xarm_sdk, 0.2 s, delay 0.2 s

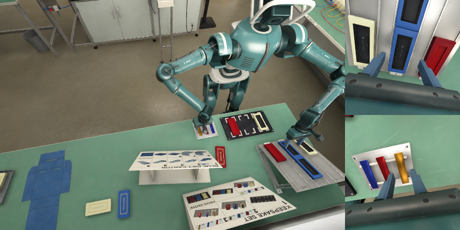R 329 -339 52, 0 0 -100, 1 -100 0, 36. L 566 140 117, 40 0 -92, -1 -100 0, 76. Base. Camera 690 -608 990, -46 10 -88, 21 98 1
right.set_servo_cartesian([328.6, -339.2, 51.5, -179.9, 0.0, 0.6])
right.set_gripper_position(279)
left.set_servo_cartesian([565.8, 139.7, 116.7, -179.9, -23.6, -0.7])
left.set_gripper_position(588)
base.move(0.0, 0.0, 0.0)

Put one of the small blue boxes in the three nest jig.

right.set_servo_cartesian([329.6, -339.1, 36.0, -180.0, 0.0, 0.6])
left.set_servo_cartesian([571.1, 143.0, 101.1, -179.9, -23.6, -0.1])
